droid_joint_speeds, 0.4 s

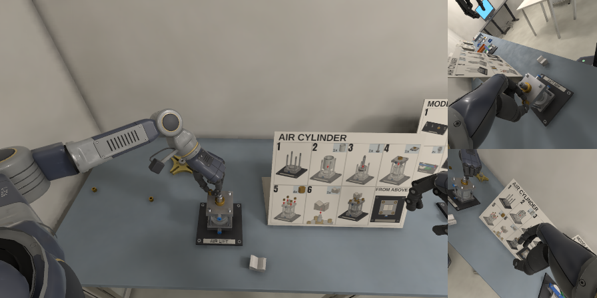R joints 80 69 -56 116 85 -92 -2, 402 -292 290, 0 0 -100, 87 50 0, 34, tips 15 22 125, 23 71 125, 6 71 125, -10 41 66, -21 39 60. L joints 52 76 -93 86 110 -69 -68, 455 154 128, 1 0 -100, 9 100 0, 0, tips 15 -36 123, 18 -58 124, 6 -44 64, -10 -41 57, -22 -41 52. Torso joints 654. Base. Head 15 45. Camera 112 21 668, 68 18 -71, 26 -97 0

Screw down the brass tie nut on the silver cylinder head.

[0.00, 0.00, 0.00, 0.00, 0.00, 0.00, 0.00, 0.64, 0.000, 0.000, 0.000, 0.000, 0.000, 0.000, 0.000, 0.000, 0.000, 0.000, 0.000, 0.000, 0.000, 0.000, 0.000, -0.14, -0.02, 0.07, -0.19, 0.08, -0.28, -0.40, 1.00, 0.001, -0.005, -0.002, 0.000, 0.000, 0.000, 0.000, -0.003, -0.003, -0.002, -0.006, -0.004, 0.000, 0.000, 0.000, 0.000, 0.000, 0.000, 0.000, 0.00, 0.00]
